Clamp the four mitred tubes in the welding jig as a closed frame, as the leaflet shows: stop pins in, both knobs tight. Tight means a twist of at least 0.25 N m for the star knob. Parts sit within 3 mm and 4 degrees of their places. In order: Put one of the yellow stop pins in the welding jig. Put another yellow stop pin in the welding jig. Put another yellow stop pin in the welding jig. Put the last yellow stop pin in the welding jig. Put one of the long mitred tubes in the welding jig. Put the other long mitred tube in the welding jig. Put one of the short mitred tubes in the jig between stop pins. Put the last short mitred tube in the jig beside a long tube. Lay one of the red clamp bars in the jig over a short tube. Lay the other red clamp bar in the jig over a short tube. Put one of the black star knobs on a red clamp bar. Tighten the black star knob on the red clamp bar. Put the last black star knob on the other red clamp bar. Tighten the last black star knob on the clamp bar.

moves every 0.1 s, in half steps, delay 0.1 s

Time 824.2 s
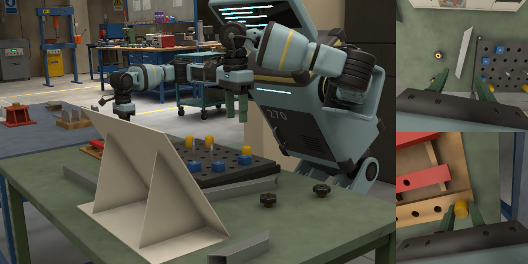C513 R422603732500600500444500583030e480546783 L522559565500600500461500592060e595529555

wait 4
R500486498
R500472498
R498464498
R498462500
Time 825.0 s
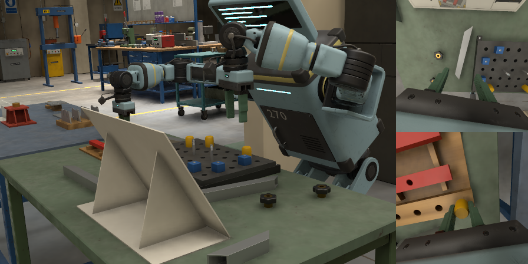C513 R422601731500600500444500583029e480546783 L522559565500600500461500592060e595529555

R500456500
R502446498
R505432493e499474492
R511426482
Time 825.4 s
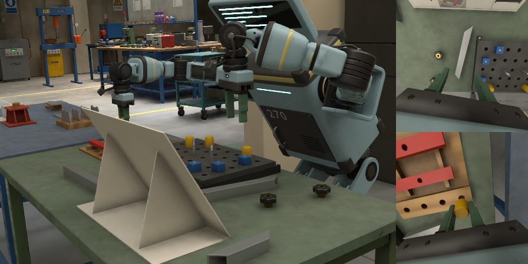C513 R422591731500600500444500583029e480544782 L522559565500600500461500592060e595529555

R524446457
R538478432
R544494420
R546498420
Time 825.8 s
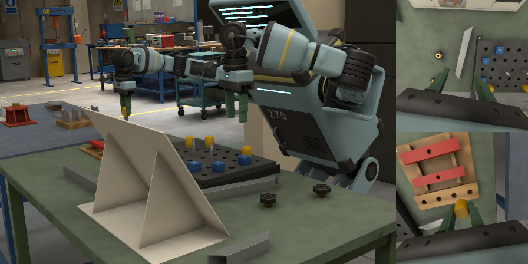C513 R427580723500600500444500583029e478539779 L522559565500600500461500592060e595529555

R546500420e486484468
R546500418
R544498419
R544500420
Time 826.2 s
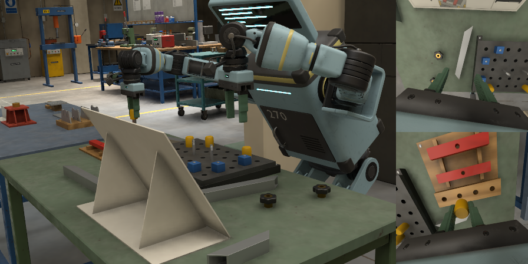C513 R437581705500600500444500583029e475536771 L522559565500600500461500592060e594529555

R544500420
R544500420e484482446
R544498419
R544498420
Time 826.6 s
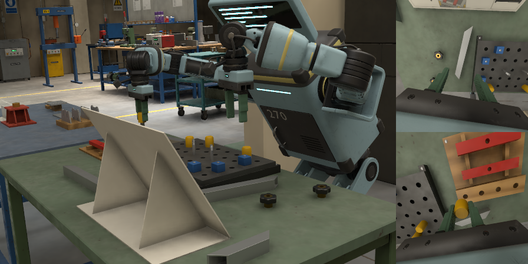C513 R446581688500600500444500583029e471534760 L522559565500600500461500592060e595529555

R544498420
R541494417e493482430
R541494417
R542496421
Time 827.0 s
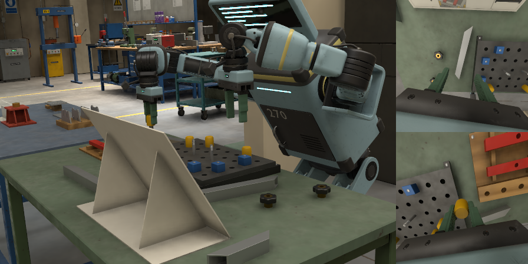C513 R456580670500600500444500583029e468531746 L522559565500600500461500592060e595529555

R542502421
R541512427e504494432
R530532452
R514548479
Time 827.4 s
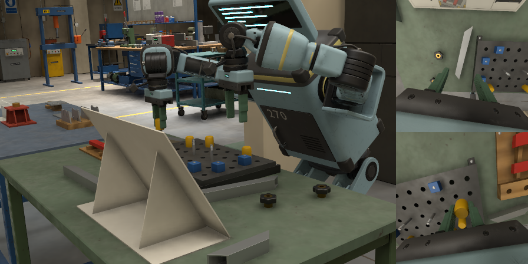C513 R465581653500600500444500583029e469529730 L522559565500600500461500592060e595529555

R506546497
R502532500
R500516500
R500506500
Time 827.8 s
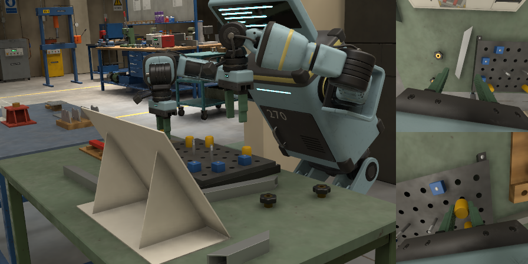C513 R467590650500600500444500583029e468533728 L522559565500600500461500592060e595529555

hold
hold
hold
R505506503
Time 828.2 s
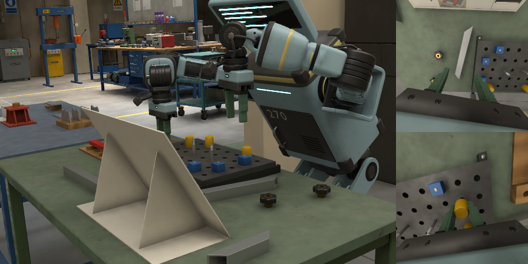C513 R467591650500600500444500583029e468534728 L522559565500600500461500592060e595529555

R507512507
R505514505
R500510502
R500510500
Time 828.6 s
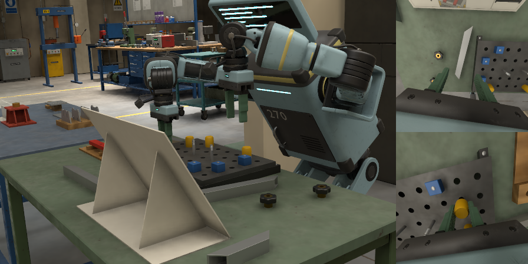C513 R468594651500600500444500583029e467535728 L522559565500600500461500592060e595529555

R500512500
R500514500e500500500
R502516502
R502514502
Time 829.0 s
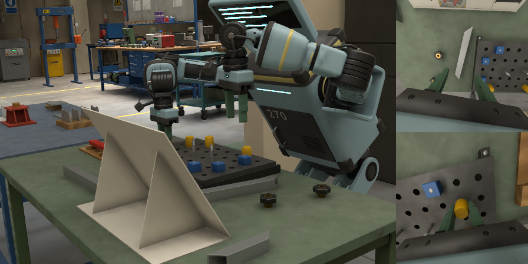C513 R468597651500600500444500583029e467536728 L522559565500600500461500592060e595529555

R503514504
R502512502
R502512502
R502510502
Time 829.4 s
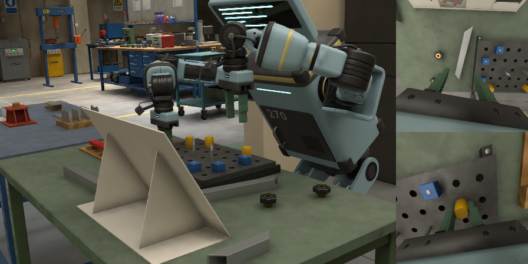C513 R468599651500600500444500583029e467537728 L522559565500600500461500592060e595529555

R502510502
hold
R503512504
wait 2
R502510502502500498517
R502508502
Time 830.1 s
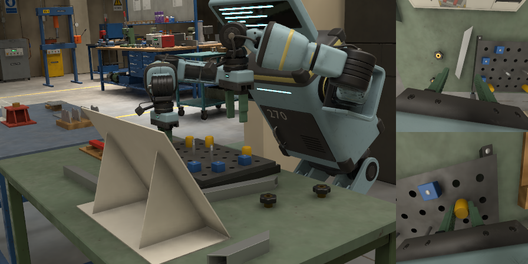C513 R468600651500600500444500583029e467537728 L522559565500600500461500592060e595529555

hold
hold
hold
hold
R500478500 L500508500
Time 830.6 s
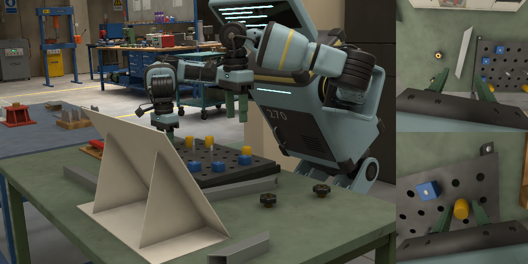C513 R468601651501600500444500583046e467538728 L522559565500600500461500592060e595529555

R500454502500500500503 L500518502500500500503
R499432504e507464507 L502528500
R495422505500498500503 L500534500500500500497
R492430510500488500500 L500534500e507510495
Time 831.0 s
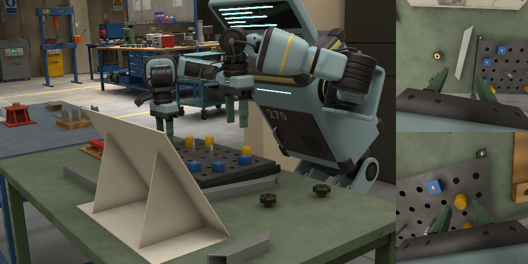C513 R468592652501600500444500583049e468533729 L522562565500600500461500592063e595531554

R491450516500478500500 L500534500
R489468518500470500500 L500534500
R490478520500466500500 L500536502
R489480518500466500500 L500534500
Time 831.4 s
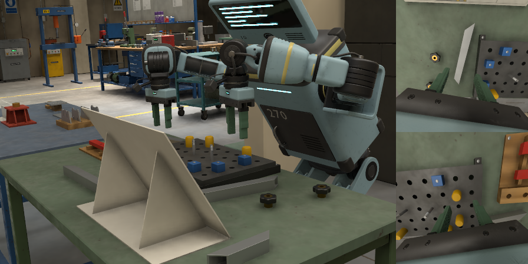C513 R466580655500600500430500571051e468529732 L522571565500600500461500592058e596533553

R488480521500466500500 L500534500500500500503
R486482523500466500500 L500534500
R484482525500464500500 L500536500500500500495
R486482523500464500500 L500536500
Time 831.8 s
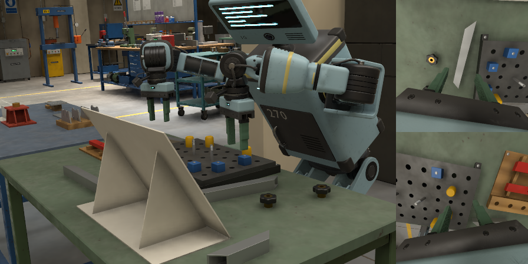C513 R463575660500600500414501551051e468529736 L522578565500600500461500592061e597537552

R486482525500464500500 L500536500
R486484523500466500500e503494518 L498534500e504508497
R486484521502466500500 L498534500
R486482523500466500500 L498534500
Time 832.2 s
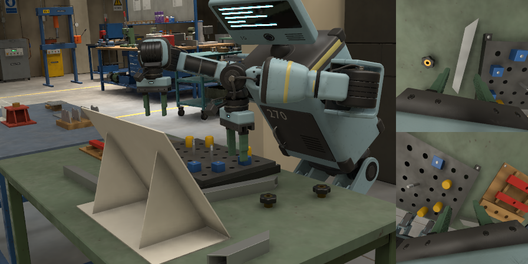C513 R460572665501600500403501526051e469529741 L522586565500600500461500592056e597540552

R488482523500466500504 L500534500500500500503
R486482525500464502500 L500534500
R484484523500464502497 L500532500498500502495
R486484523500466500500 L500536500
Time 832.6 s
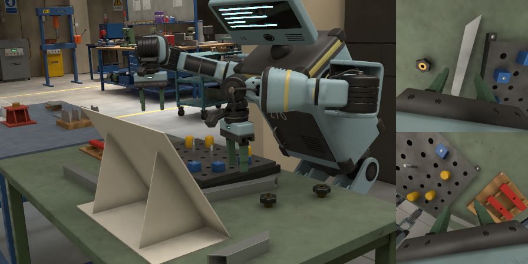C513 R457568670500600500400500499054e469529744 L522593565500600500461500592059e598543551

R486484523500466500500 L500536502500500500500
R486484523500464500500e503494518 L500536500
R486484525500464500500 L500534500
R486484525500466500500 L502534500
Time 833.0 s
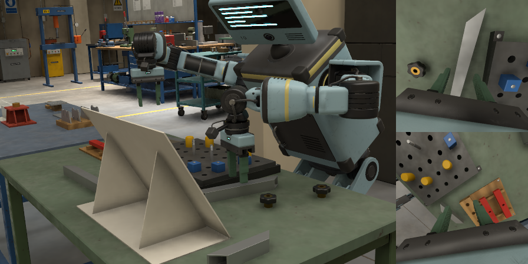C513 R454564675500600500404500473052e469529748 L522601565500600500461500592054e598546551

R486486523500466500500 L502536500500500500503
R487484519502470500500 L500530500
R489486516500476500500 L500526500500500500497
R492490512500482500500 L500518498
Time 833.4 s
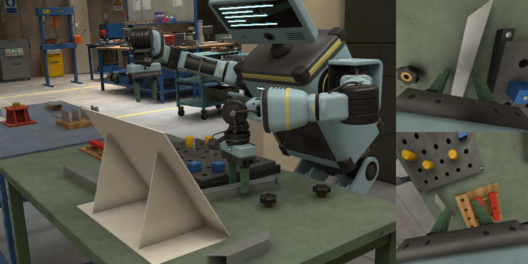C513 R451561680501600500413501450052e470529751 L522608565500600500461500592057e598550551

R496494509500488500500 L500512500
R499496504 L500506500
L500502500
hold
